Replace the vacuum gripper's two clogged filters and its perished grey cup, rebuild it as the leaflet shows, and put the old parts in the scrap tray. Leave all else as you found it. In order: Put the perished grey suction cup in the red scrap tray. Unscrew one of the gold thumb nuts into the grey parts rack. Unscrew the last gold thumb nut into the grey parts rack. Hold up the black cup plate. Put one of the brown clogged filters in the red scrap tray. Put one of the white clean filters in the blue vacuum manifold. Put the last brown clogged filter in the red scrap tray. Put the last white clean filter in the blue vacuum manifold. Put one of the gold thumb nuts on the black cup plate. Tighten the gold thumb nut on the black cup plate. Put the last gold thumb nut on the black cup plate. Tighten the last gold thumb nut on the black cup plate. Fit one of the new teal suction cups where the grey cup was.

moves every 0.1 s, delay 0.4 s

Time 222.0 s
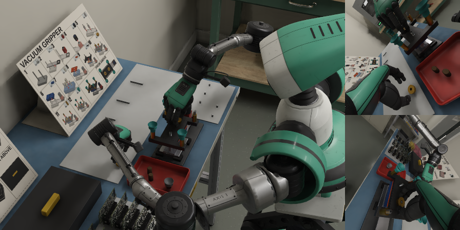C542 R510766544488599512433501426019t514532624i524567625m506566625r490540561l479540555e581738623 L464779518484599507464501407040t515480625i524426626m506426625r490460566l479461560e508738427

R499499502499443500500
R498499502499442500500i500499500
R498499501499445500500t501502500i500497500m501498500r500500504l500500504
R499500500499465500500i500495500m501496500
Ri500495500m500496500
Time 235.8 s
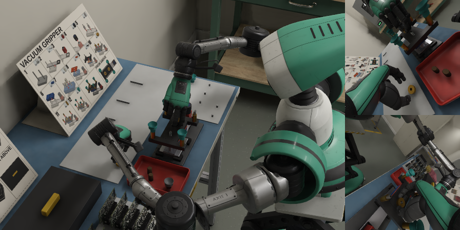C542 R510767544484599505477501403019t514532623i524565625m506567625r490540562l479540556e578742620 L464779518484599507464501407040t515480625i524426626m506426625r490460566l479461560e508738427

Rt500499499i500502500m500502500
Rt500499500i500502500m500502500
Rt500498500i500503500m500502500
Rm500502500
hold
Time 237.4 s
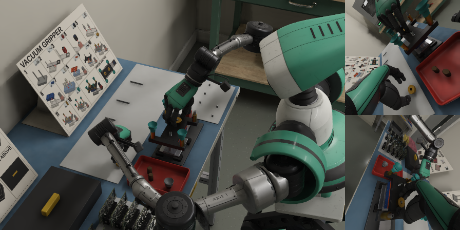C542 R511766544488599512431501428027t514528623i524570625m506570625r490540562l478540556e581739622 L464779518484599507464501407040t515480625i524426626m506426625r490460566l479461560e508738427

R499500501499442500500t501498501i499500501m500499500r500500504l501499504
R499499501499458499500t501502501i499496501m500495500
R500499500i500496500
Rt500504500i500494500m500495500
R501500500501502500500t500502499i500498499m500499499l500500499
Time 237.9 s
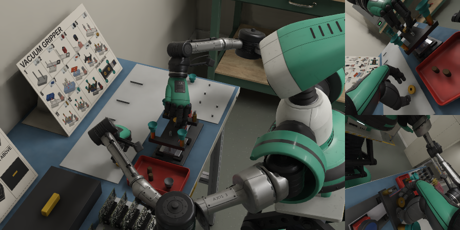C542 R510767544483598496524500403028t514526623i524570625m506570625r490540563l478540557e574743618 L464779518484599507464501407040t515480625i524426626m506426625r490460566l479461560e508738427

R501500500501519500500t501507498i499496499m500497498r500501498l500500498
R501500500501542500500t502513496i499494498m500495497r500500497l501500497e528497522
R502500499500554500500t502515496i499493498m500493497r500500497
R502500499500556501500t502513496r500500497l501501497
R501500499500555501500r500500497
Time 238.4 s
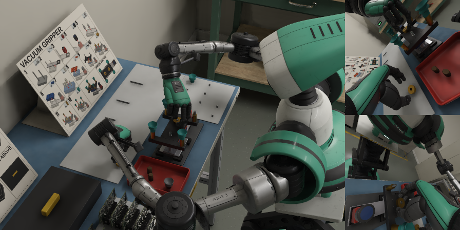C542 R510767544485599493545500411023t515528624i524566625m506566625r490540566l479539559e567743612 L464779518484599507464501407040t515480625i524426626m506426625r490460566l479461560e508738427

R500500498500554500500r500500497l500500498
R500500499500544500500r500500497l500500498
R500500500500523501500l500500498
R500499500500507501500r500501497l500501498
Rt503510497i499495498m499494498l500501498
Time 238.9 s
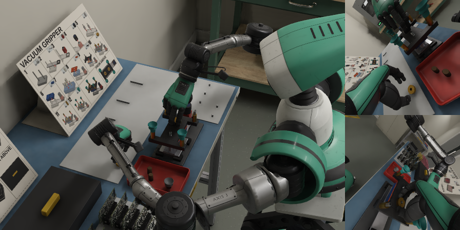C542 R510767544486599509451501413020t514531623i524565625m507566625r490540561l479540555e581740622 L464779518484599507464501407040t515480625i524426626m506426625r490460566l479461560e508738427

Rt503507498i499496499m499495499
Rt501504499i499498499m500497499
R500500500501499500500t499501500i500499500m501500500r500500501l500499501
R501500501500488500500t499500500i500501500m501501500
R501500502500467500500t499499500m500502500
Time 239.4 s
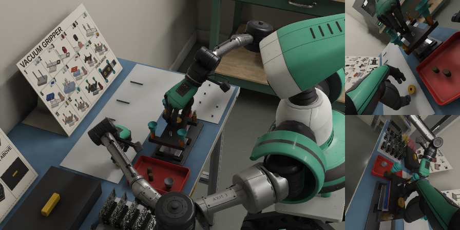C542 R510767544489599512427500432020t515530623i524565625m506566625r490541557l479540552e581738623 L464779518484599507464501407040t515480625i524426626m506426625r490460566l479461560e508738427

R501500502500452500500t499498500i500502500m500502500
R500500502499445500500t500498500m500502500
R499500502499443500500
R499500501499442500500m500500499
R499499500499448499500t501502501i500497500m500496500r500499508l501500507
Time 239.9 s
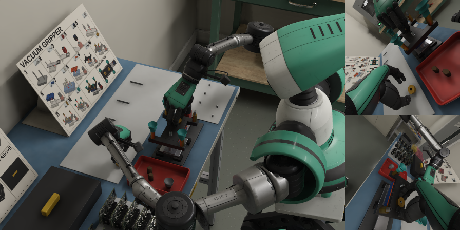C542 R510766544485598509453501412024t514529624i524568625m507568625r491541558l478540553e582739623 L464779518484599507464501407040t515480625i524426626m506426625r490460566l479461560e508738427

R499499500500470499500t501503500i500501500
Rt501503500m500499500
R501500500501501500500i499499500l500500501
R501500500500509500500t501507498i499495499m499497498r499501498l500500498
R501500500500530500500t501510497i499494499m499495498r500500497e521497517
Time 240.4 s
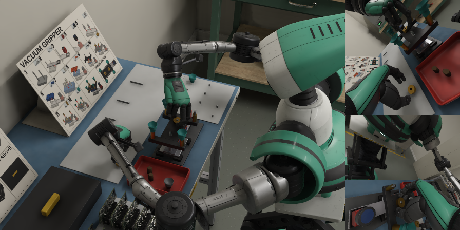C542 R510766544485598491547499411025t515528624i524567625m507568625r491540563l479539556e569744614 L464779518484599507464501407040t515480625i524426626m506426625r490460566l479461560e508738427

R502500499501549500500r500500497l501500497
R502499499501556500500t501510497i499494499m500495499r500500497
R502500498500556500500t501512496i499492498m500493498r500500497l501500498
R501500498500555500500t503513496r500500497l500500498
R500500498500551501500r500500497l500500498
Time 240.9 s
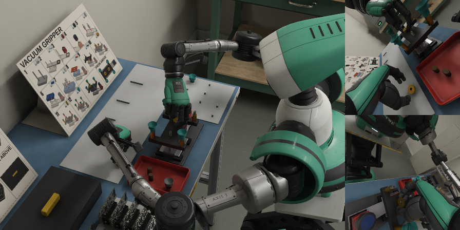C542 R510767544484599497521500402021t515531623i524567625m506567624r490540564l479539557e571744615 L463779518484599507464501407040t515480625i524426626m506426625r490460566l479461560e508738427

R499499499500533501500l500500498
R500499500500513501500r500501498l500501498
Rt505513496
hold
Rt504510497i499494498m500495498r500501499l500501499
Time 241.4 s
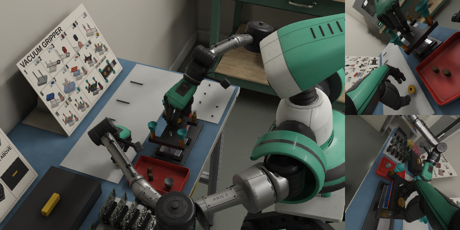C542 R511767544488599512431500427019t513532623i524566625m506566624r491540559l479539554e581739623 L464779518484599507464501407040t515480625i524426626m506426625r490460566l479461560e508738427

Rt501504499i499498499m500498499r500500499l500500499
R500500500500497500500t499500500i500501500m500501500r500499500l500499500
R500500501500479500500t499499500m500501500r500499501l500499501
R501500502500458500500t500498500i500502500m500502500r500500501
R500500502500447500500m500502500
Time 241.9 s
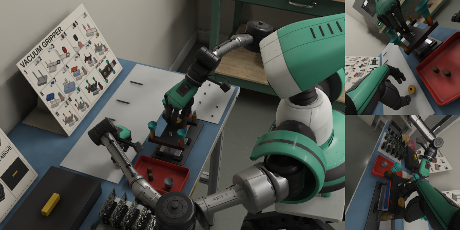C542 R510767544488599512428500431020t514532623i524566625m506566624r491541557l479541552e581738622 L464779518484599507464501407040t515480625i524426626m506426625r490460566l479461560e508738427

R499499502499444500500
R499499501499442499500i500501500
R499499501499442500500t502499501i500502501m501500501r500500504l501499504
R500500500499458500500t502502501m501496501r499500508l501499507
hold
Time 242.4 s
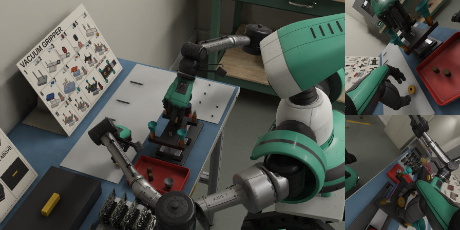C542 R510767544483598504482501402025t513529623i524569625m506569625r491540558l478540553e580741622 L464779518484599507464501407040t515480625i524426626m506426625r490460566l479461560e508738427

Rm500494500l500500503
R501500500501502499500t500504499i499496500m499498499
R501500500501519499500t501510497i499494499m499496498r500500497l500500498
R501500499501542500500t502515495i499492498m500494497e527497522
R502500499501554500500t502515495i499494498m500493497r500500497l501500497
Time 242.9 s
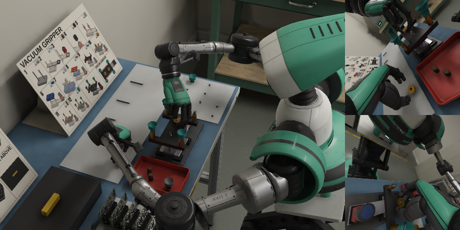C542 R510766544485598491549499413025t515529625i524571626m507567626r490540566l479539559e568744612 L464779518484599507464501407040t515480625i524426626m506426625r490460566l479461560e508738427

R502499498500556500500m500492497r500500497l501501497
R501499498500556501500t503513496
R500500498500555501500t504513496r500500497l500500498
R500499498500544501500t505513496r500501497l500500498
R499499500499523501500
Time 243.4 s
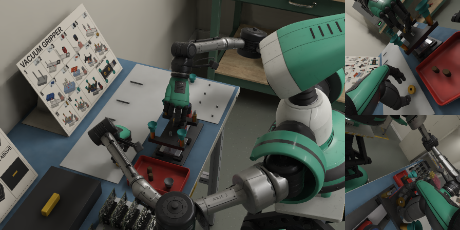C542 R510767544484599503490501401020t513532623i524567625m506568625r490540563l479539557e576743619 L464779518484599507464501407040t515480625i524426626m506426625r490460566l479461560e508738427

Rr500501497l500501498
Rt506515496i499493499l500501498
R501499499
Ri499492498m499493497r500501499l500501499
Rt505512497i499494499m500494498
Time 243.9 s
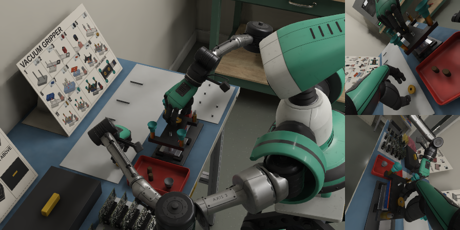C542 R510767544489599512427500432019t513532623i523567625m506565625r490541558l479540553e581739622 L464779518484599507464501407040t515480625i524426626m506426625r490460566l479461560e508738427

R501499499501499500500t502504499i500498500m500498500
R501499499501496500500t500500499i500501500m500501500r500499500l500499501
R501500500500480500500t500499500i500501500m500501500
R501500501500460500500t500499500i500502500m500502500
R501500502499449500500t500498500i500503500m500502500
R500500502499445500500t500498500i500503500m500502500e483507489
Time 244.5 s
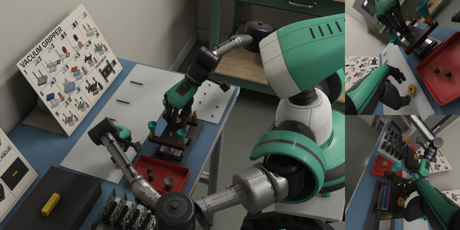C542 R510766544488598513428500430020t513531624i524567625m506566625r490542556l478541551e581739622 L464779518484599507464501407040t515480625i524426626m506426625r490460566l479461560e508738427

R499500502499443500500i500502500
R498499501500441500500t502499501i500499500m500499500r500500502l501500502
R499500501500456500500t502502501i500495500m500495500r500499510l501499508
R499500500500481500500i500495500r500499509
Ri500495500m500496500
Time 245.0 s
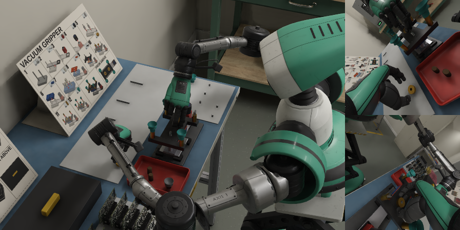C542 R510766544483599500501500400027t513528624i524571625m506569625r490541557l478540552e578742620 L464779518484599507464501407040t515480625i524426626m506426625r490460566l479461560e508738427

R501499500500501500500t500503499i500499500m500499499l500500501
R501500500501517500500t501510497i499497499m500496498r500501499l500500499e511497510
R501500500501540499500t502516495i499495498m500493497r500500497l500500497
R502500499501553500500t502518494i499493498m500491497l501500497
R502499499500556500500t503516495r500500497
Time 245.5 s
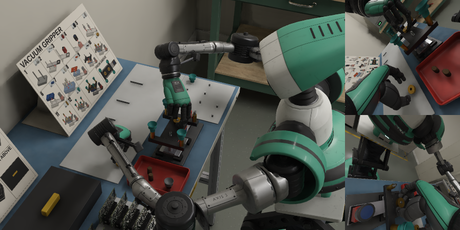C542 R510766544485598491548500412023t515528625i524566626m506566626r490540566l479539560e568744612 L464779518484599507464501407040t515480625i524426626m506426625r490460566l479461560e508738427

R500499498500556500500m499489496r500500497l501501498
R499500498500555501500t508515496r500500497l500500498
R499499499500545501500r500500497l500500498
R500499499500525501500m500492497r500500497l500500498
Rt510515495i498493498l500501498
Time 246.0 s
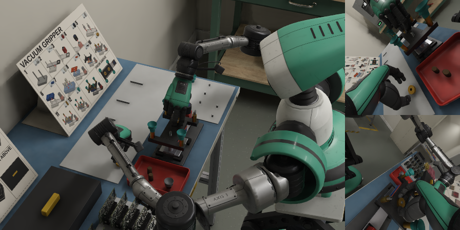C542 R511767544485599506471501404019t511532623i524565625m506567626r490540562l479539557e579742621 L464779518484599507464501407040t515480625i524426626m506426625r490460566l479461560e508738427

hold
R502499499500500500500t510516495r499501498l500501498
Rt506509498i499496499m500495498r500501499l500500499
Rt501502500i500499500m500499500r500500501l500500501
Rt500499500i500501500m500501500
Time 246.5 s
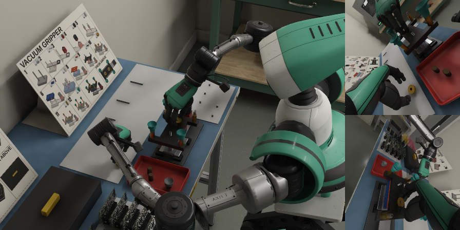C542 R510767544488599513427500431018t510532624i524565625m506565625r491540558l479540553e581738623 L464779518484599507464501407040t515480625i524426626m506426625r490460566l479461560e508738427

Rt501499500i500502500m500501500
Rt501498500i500502500m500502500
Rt501498500i500503500m500502500
Rt502492500i500505500m500505499r500500502l500500501
Rt503493500i500503500m500505500r500500504l501499504
Rt504495500m500502500r500500504
Rr500500504l500499504
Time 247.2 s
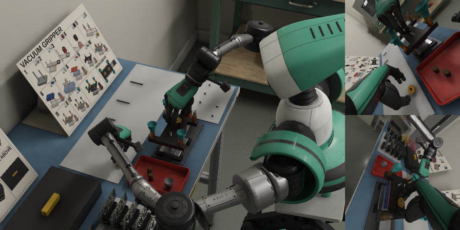C542 R511766544488599512427500431024t510529624i524568625m506568625r490540559l478541553e581738623 L464779518484599507464501407040t515480625i524426626m506426625r490460566l479461560e508738427

Rl500500502
Rr500500502l500500502
Ri499500500r500500502
hold
hold
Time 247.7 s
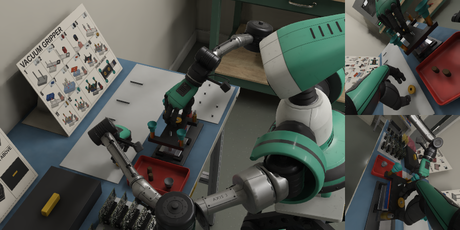C542 R511766544488599512427500431034t514522624i524572625m506571625r490540564l479539558e581738623 L464779518484599507464501407040t515480625i524426626m506426625r490460566l479461560e508738427

R500491500 L500504500
R500481501 L500510500
R501470504 L500517499
R501463508500501500500 L501520499500499500500
R503467518500502499500 L501517499
R505477528500503499500t501496500i500503500m501504500 L500510500
R507489540499505499500i500505500m501505500 L500504500
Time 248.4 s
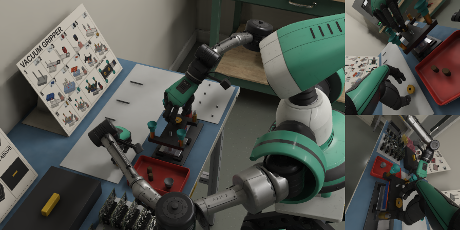C542 R511763544488599512427500431034t514522624i523572625m506571625r490540566l479539559e580737622 L464781518484599507464501407040t515480625i524426626m506426625r490460566l479461560e508739427

R509498547499505499500t501496500m500504500 L501501501
R510505549499505499500
R509511548500506499500 L500500500
R508516548500506499500e541501508
R508518547499505500500
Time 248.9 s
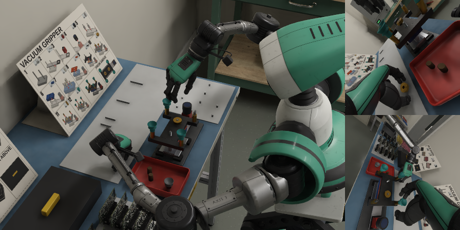C542 R512749556490599512424500435040t515519624i523574625m507575625r490540566l479539559e587732626 L464789518484599507465501406040t515480625i524426626m506426625r490460566l479461560e509742426

R508519547499505500500
R509520547500505499500
R509520547500505499500
R508520546499506499500
R508520546499506500500
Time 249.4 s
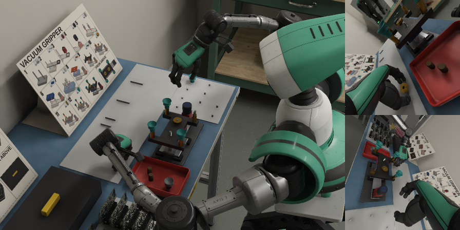C542 R517755583492599512418500443044t515518624i523577625m506576625r490540566l479539559e609734631 L464789518484599507465501406040t515480625i524426626m506426625r490460566l479461560e509742426

R508521546500505500500
R509520546500505499500
R508519544500505499500
R506514534500504500500
R504509522500503500500
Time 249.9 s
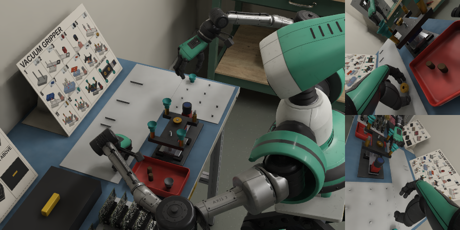C542 R521766608494599510413500452044t515518624i523577625m506576625r490540566l479539559e625734631 L464789518484599507465501406040t515480625i524426626m506426625r490460566l479461560e509742426

R502504511
Li501500500
hold
hold
Lt500493500i500506500m500506500
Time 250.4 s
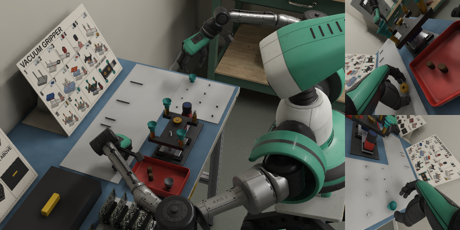C542 R524775628496599510409500458044t515518624i523577625m506576625r490540566l479539559e631733630 L464789518484599507465501406040t515480625i524426625m506426625r490460566l479461560e509742426

Lt500488500i499512500m500511500
Lt500488500i499513500m500512500
Lt500496499i499503499m500502499
Lt500492497i499502498m500503498r500500498l500500498
Lt501488496i499503498m500504497r500500497l501500497
L500498500t501489497i500505499r500500497
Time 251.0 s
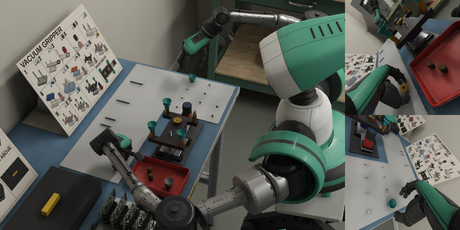C542 R525776629496599510409500459044t515518624i523577625m506576625r490540566l479539559e631733630 L464789518484599507465501406028t515474625i524431626m506431626r490460566l479461560e509742426

L500494500t501491498m500505498r500500497l501499497
L500488500r500500497
L500480500t500491498r500500497l500500498
L500478500r500500497l500500498
L500482500e499491500
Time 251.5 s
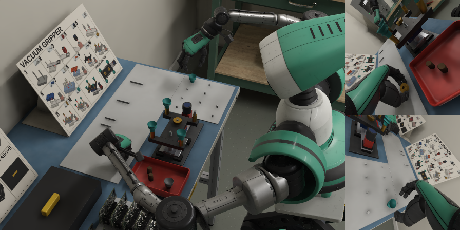C542 R524776629496599510409501459044t515518624i523577625m506576625r490540566l479539559e631733630 L464789518484599506465501406021t515470624i523435625m506434625r490460563l479461557e509742426

L501489500r500499497l500499498
hold
L500499499
Lr499499499l500499499
L500499500
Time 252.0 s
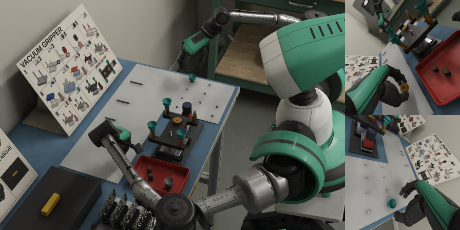C542 R525776629496599510409500459044t515518624i523577625m506576625r490540566l479539559e631733630 L464780518484599507465501406021t515470624i524435625m506434625r490460559l479460553e508739426

L502495501
L504487501500499500500r500498499
L509475502500497500500
L514461504500495500500
L519453505500494500500e501481496
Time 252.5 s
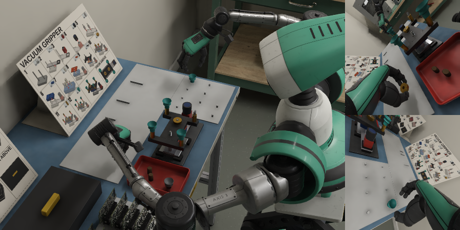C542 R524776629496599510409500459044t515518624i523577625m506576625r490540566l479539559e631733630 L464779518484599507465501406021t515470624i524435625m506434625r490459557l478459552e508738426

L522451506500493500500e502479496
L526456507500492500500e502481497
L530463508500491500500
L537473510499488499500
L543482512500486499500
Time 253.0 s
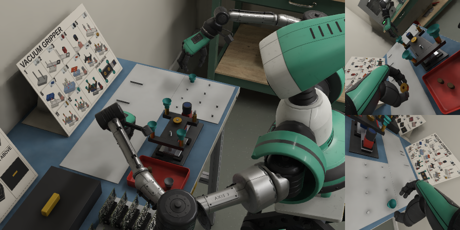C542 R524776629496599510409501459044t515518624i523577625m506576625r490540566l479539559e631733630 L469763519484598506471501404021t515470624i524435625m506434625r490457556l478458551e509732425

L546493513500486500500
L544502512500486500500
L536511511500488499500e500492502
L525520508500492499500
L515523504500496499500
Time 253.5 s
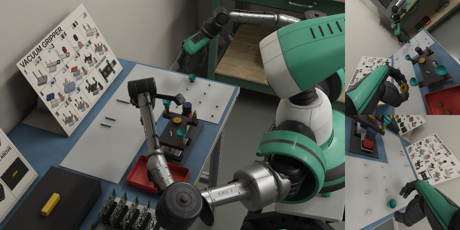C542 R524776629496599510409501459044t515518624i523577625m506576625r490540566l479539559e631733630 L487746525483599502491501400021t515470624i524435625m506434625r490457556l478458551e510724423

L507521501500498500500t502491498
L501513500
L500505500
hold
Lt500492498i499504499m500504499
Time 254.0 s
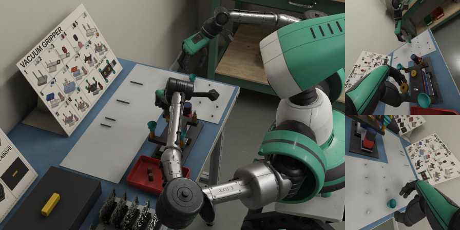C542 R525776629496599510409500459044t515518624i523577625m506576625r490540566l479539559e631733630 L504753530483599499509501400021t515470624i524435625m506434625r490457556l478458551e510722423

Lt500494498i499503499m500503499
L500501499
L500504500
L500507500
L500510500
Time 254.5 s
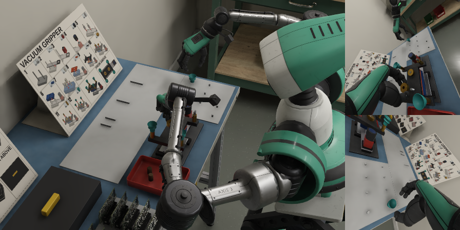C542 R525776629496599510409500459044t515518624i523577625m506576625r490540566l479539559e631733630 L504756530483599499510501400021t516470624i524435625m506434625r490457556l478458551e510723423

L500512500
L500511500
L500508500
L500505500
hold
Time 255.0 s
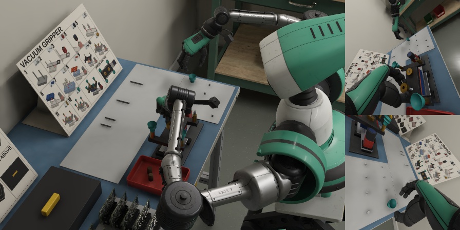C542 R525776629496599510409500459044t515518624i523577625m506576625r490540566l479539559e631733630 L504759530483599499510500400021t516471624i524435625m507434625r490457556l478458551e510724423

hold
L500500499
Lt499494499
hold
L500500500t499490498i500504499m500504499
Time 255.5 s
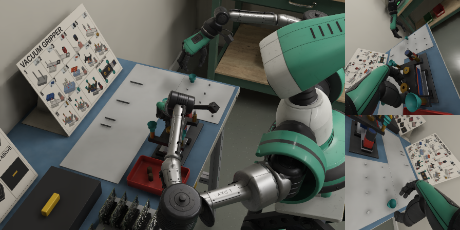C542 R525776629496599510409500459044t515518624i523577625m506576625r490540566l479539559e631733630 L504763530483599499510501400021t516471624i524435625m507434625r490457556l478458551e510726423

L500501500t500489497
L500503500i499505499m499506499
L500503500t501489497
L500502500500506500500
L500500499501517500500i499506498m500507497
L500499499501529500500t500488496
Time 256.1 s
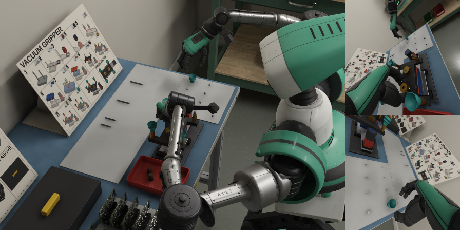C542 R525776629496599510409500459044t515518624i523577625m506576625r490540566l479539559e631733630 L504764530483599499510501400021t515470624i524435625m507434625r490457556l478458551e510726423

L499499499500540500500t499487496i499507498
L499499499500547500500t500485495i499508498m500508497e493509514
L498499499501550500500
L498499500501551500500t499485495
L498499500501551500500e488506539
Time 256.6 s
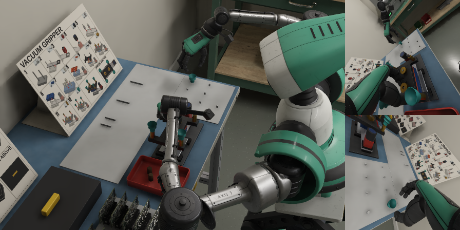C542 R525776629496599510409500459044t515518624i523577625m506576625r490540566l479539559e631733630 L504765530483599503486501401020t516470624i524435625m506435625r490457556l478458551e510729422

L499499500500541499500t499492498i499505499m500505498
L499498501500520500500t500499500i500501500m500501500
L500499500499494500500t500501500i500499500m500499500
L501500500499467500500t499501500i500499500m500498500
L502500500499450500500t499502500i500498500m500498500e511491462
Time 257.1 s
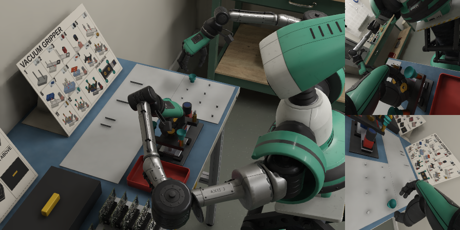C542 R525776629496599510409501459044t515518624i523577625m506576625r490540566l479539559e631733630 L503765530492598516413501451019t517469624i524435625m506435625r490457556l478458551e505734435

L502500500499445500500t500502500i500498500m500497500
L503500500499445500500t500503500i500498500
L503499501500447500500
L502499502500451500500t499499500i499503500m500502500r500503510l501503508
L501499501501467500500t499496500i500506500m500506500
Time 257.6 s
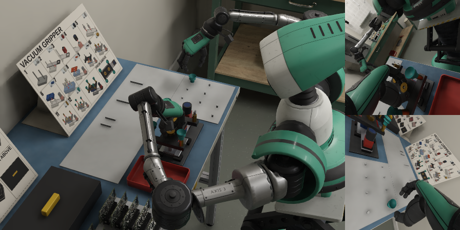C542 R524776629496599510409500459044t515518624i523577625m506576625r490540566l479539559e631733630 L503765530488598513428501431024t516472624i524433626m506433626r490457556l478458551e507733430

Le501493500
Li500501499m500501499
L500500500500503500500t501491498i499504498m500502498r500500499l500499499
L500500499500518500500t501485496i498507498m500505497r500500497l501500497
L500499499500536501500t501485495i499508498m500506497l501500497
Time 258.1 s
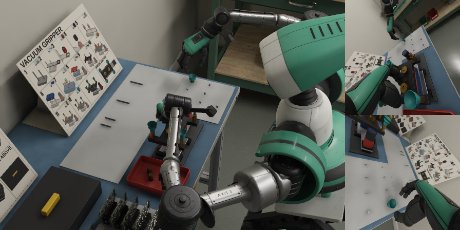C542 R525776629496599510409500459044t515518624i523577625m506576625r490540566l479539559e631733630 L504765530484599500506501400025t516473624i524434626m506433626r490460564l479461558e510727422

L499499499500548501500t501485496i499510498m500507498r500500497l501500497e494518511
L499499499501554500500r500500497
L498499499501557499500l500500498
L498499500501559500500t501485495i498510497r500500497l500500498
L499499500501548500500t500492498i499506499m500504499r500500499l500500499
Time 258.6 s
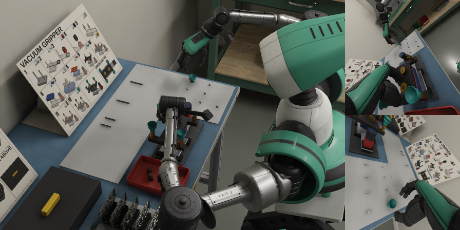C542 R525776629496599510409500459044t515518624i523577625m506576625r490540566l479539559e631733630 L504765530483599503481500402020t516470624i524434625m506435624r490460563l479461557e510728422

L500499500500524500500t500499500i500501500m500501500r500500501l500500501
L500499500499495501500t499501500i500499500m500499500
L501499500499466501500t499501500i500498500m500498500e507494472
L502500499499449500500t499502500i500498500m500497500
L503500499499445500500t500502500i500497500m500497500
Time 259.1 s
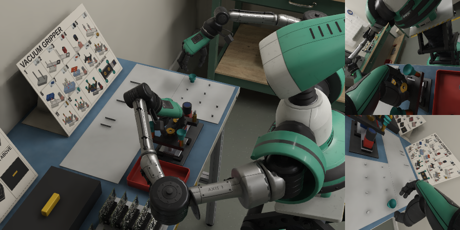C542 R524776629496599510409501459044t515518624i523577625m506576625r490540566l479539559e631733630 L503765530494598517408501462020t516470624i524435626m506436625r490460559l479461554e504736438

L502500500500446500500t500503500m500497500
L502500502500448500500e509483480
L502500502500451500500t500497500i500504499m500502500r500500505l500500505
L501499501501467501500t500495500i500507499m500505500
Lm500505500
